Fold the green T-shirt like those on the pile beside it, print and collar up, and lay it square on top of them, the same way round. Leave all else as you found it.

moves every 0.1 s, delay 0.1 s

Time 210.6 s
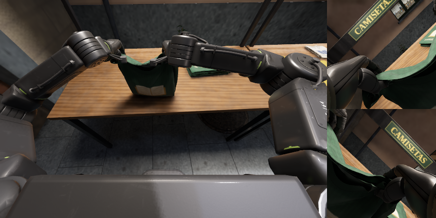C556 R502565360493591542485458589002t514532604i520546605m504547604r489544603l476543592e584545307 L454565362501591542496542409003t514468604i518453605m504453605r489456603l476457592e391561285 E500556

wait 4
R500497499499501500500 L501497499499501500500
R500495499e497492501 L500495500e499493501
R500493499498501499500e497487501 L500493500498502500500e498489501
R500493498497501499500e497484501 L499492500497502500500e497485501
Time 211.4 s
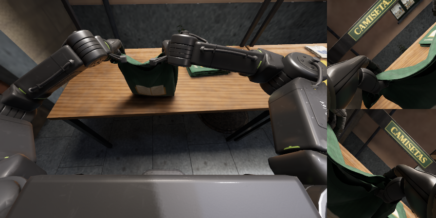C556 R502565360493591541486458590002t514532604i520546605m504547604r489544603l476543592e583544307 L454565362502591541496541409003t514468604i518453605m504453605r489456603l476457592e391560285 E500556

R499492498497502499500e496483501 L499492500e499486502
R499491499497502500500e495483501 L499491500497502501500e500486503
R499490499497502500500e494482500 L499490500497502501500e500486502
R498490499496502500500e494481500 L498490501496502501500e499485502
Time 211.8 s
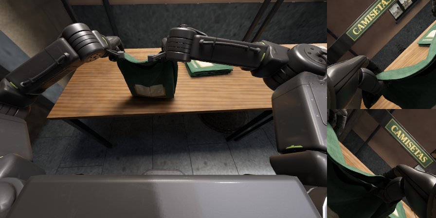C556 R501563360494592539487461591002t514532604i520546605m504547604r489544603l476543592e582539307 L454563363502592539494539408003t514468604i518453605m504453605r489456603l476457592e390556285 E500556

R498490498496502500500e493481500 L497490501496502500500e499485501
R497489498495503500500e492480500 L497489501496503500500e499485501
R497489498495503499500e491480500 L496488501496503500500e499486502
R496488498495503499500e491480499 L496488501495503501500e501486500
